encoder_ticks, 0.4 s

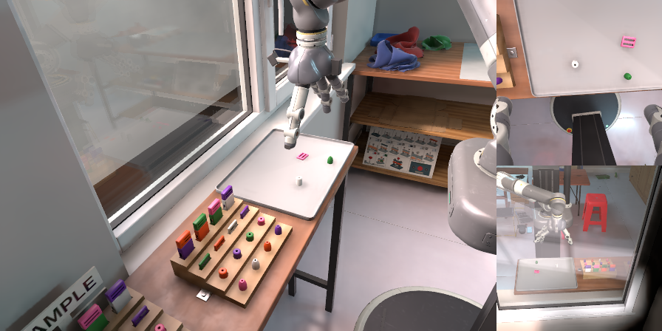R joints 67 56 105 119 159 -105 7, 472 18 196, 0 -3 -100, -17 -98 3, 152, tips 0 -93 176, 30 124 157, 0 91 178, -30 125 157. Torso joints 730. Camera 271 692 552, 40 -72 -56, -90 -44 -8
2815,2682,3241,3397,3855,858,2128,152,0,-93,176,30,124,157,0,91,178,-30,125,157,730

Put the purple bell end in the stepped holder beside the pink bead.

done
